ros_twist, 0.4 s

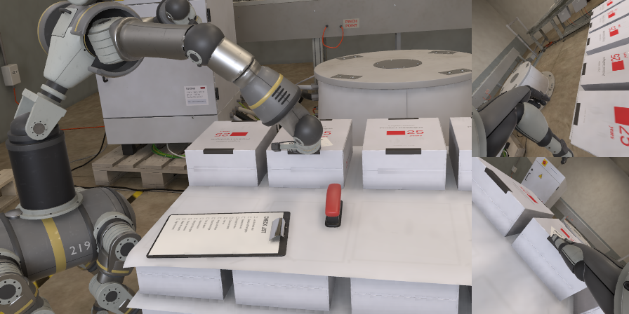R 581 -532 681, 14 18 -97, 59 77 23, 25, tips 46 87 62, 23 120 82, 4 129 85, -15 122 82, -33 100 75. L 590 -94 928, 0 0 -100, -100 0 0, 81, tips 13 10 103, 18 -89 104, 3 -89 105, -11 -90 102, -24 -88 86. Camera -294 -1655 1222, 48 81 -33, 84 -54 -9

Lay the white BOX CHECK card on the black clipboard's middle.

right_twist: {linear: {x: -0.008, y: -0.008, z: 0.002}, angular: {x: 0.00, y: 0.00, z: 0.00}}
right_gripper: {position: 0.022}
right_thumb: {thumb_x: 0.000, thumb_y: 0.000, thumb_z: 0.000}
right_index: {index_x: 0.000, index_y: 0.000, index_z: 0.000}
right_middle: {middle_x: 0.000, middle_y: 0.000, middle_z: 0.000}
right_ring: {ring_x: 0.000, ring_y: 0.000, ring_z: 0.000}
right_little: {little_x: 0.000, little_y: 0.000, little_z: 0.000}
left_twist: {linear: {x: 0.000, y: 0.000, z: 0.000}, angular: {x: 0.00, y: 0.00, z: 0.00}}
left_gripper: {position: 0.081}
left_thumb: {thumb_x: 0.000, thumb_y: 0.000, thumb_z: 0.000}
left_index: {index_x: 0.000, index_y: 0.000, index_z: 0.000}
left_middle: {middle_x: 0.000, middle_y: 0.000, middle_z: 0.000}
left_ring: {ring_x: 0.000, ring_y: 0.000, ring_z: 0.000}
left_little: {little_x: 0.000, little_y: 0.000, little_z: 0.000}
